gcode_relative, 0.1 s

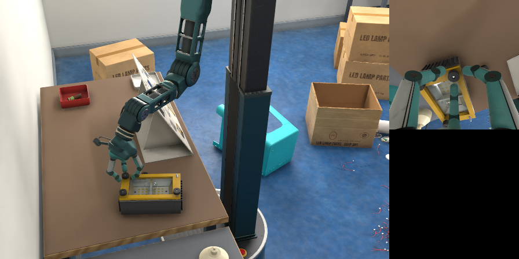R 405 263 95, 0 0 -100, -87 -50 0, 40, tips 0 -29 152, 25 14 152, -24 14 152. Base. Camera 463 1443 1117, -20 -79 -58, -97 25 0

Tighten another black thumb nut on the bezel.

G91 G1 X0.0 Y0.0 Z0.0 A0.0 B0.0 C0.0 S35.3
M100 (thumb) 0.0 2.5 0.0
M100 (index) -2.1 -0.7 0.0
M100 (middle) 2.7 -1.8 0.8
